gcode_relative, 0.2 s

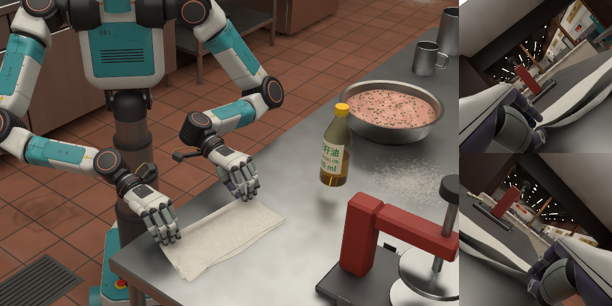R 574 111 28, 44 36 -82, 67 48 57, 1, tips 15 43 120, 21 58 122, 4 59 122, -12 56 119, -27 58 108. L 449 286 29, 47 33 -82, -66 -48 -57, 10, tips 15 -35 122, 21 -60 122, 4 -60 123, -12 -61 120, -28 -62 108. Camera 1591 122 914, -83 10 -55, 11 99 1

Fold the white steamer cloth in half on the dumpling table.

T1 G91 G1 X-1.5 Y-0.9 Z2.2 A0.0 B0.0 C0.0 S12.7
T1 M100 (thumb) 0.3 -5.0 2.4
T1 M100 (index) 0.1 2.9 1.8
T1 M100 (middle) 0.8 -0.1 0.9
T1 M100 (ring) 0.0 1.0 0.0
T1 M100 (little) 0.0 2.7 0.2
T2 G91 G1 X-0.8 Y-0.4 Z1.5 A0.0 B0.0 C0.0 S14.5
T2 M100 (thumb) 0.0 2.8 0.0
T2 M100 (index) 0.0 -3.6 1.0
T2 M100 (middle) 0.0 -2.9 0.1
T2 M100 (ring) 0.0 -3.1 0.0
T2 M100 (little) 0.5 -1.7 0.0
